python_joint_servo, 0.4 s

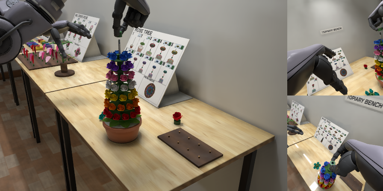R joints 16 1 115 29 -103 1, 490 -173 343, -21 30 -93, 93 36 -9, 4, tips 15 32 124, 21 58 125, 5 45 63, -12 42 56, -28 40 51. L joints -15 -7 117 43 -41 -30, 462 115 257, 45 -49 -75, -82 11 -56, 96, tips 15 12 123, 26 -105 124, 5 -106 125, -16 -106 122, -40 -102 103. Torso joints 587. Base. Camera 113 -833 468, 52 76 -39, 82 -57 0
right.servo_j([0.288, 0.019, 2.007, 0.509, -1.803, 0.016])
right.gripper.move(0.004)
right.move_thumb(0.015, 0.032, 0.124)
right.move_index(0.021, 0.058, 0.125)
right.move_middle(0.005, 0.045, 0.063)
right.move_ring(-0.012, 0.042, 0.056)
right.move_little(-0.028, 0.040, 0.051)
left.servo_j([-0.268, -0.125, 2.046, 0.756, -0.717, -0.521])
left.gripper.move(0.096)
left.move_thumb(0.015, 0.012, 0.123)
left.move_index(0.026, -0.105, 0.124)
left.move_middle(0.005, -0.106, 0.125)
left.move_ring(-0.016, -0.106, 0.122)
left.move_little(-0.040, -0.102, 0.103)
torso.move(0.587)
base.move(0.000, 0.000, 0.000)

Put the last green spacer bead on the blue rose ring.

right.servo_j([0.288, 0.011, 1.997, 0.499, -1.796, 0.009])
right.gripper.move(0.000)
right.move_thumb(0.017, 0.040, 0.122)
right.move_index(0.021, 0.051, 0.123)
right.move_little(-0.027, 0.040, 0.051)
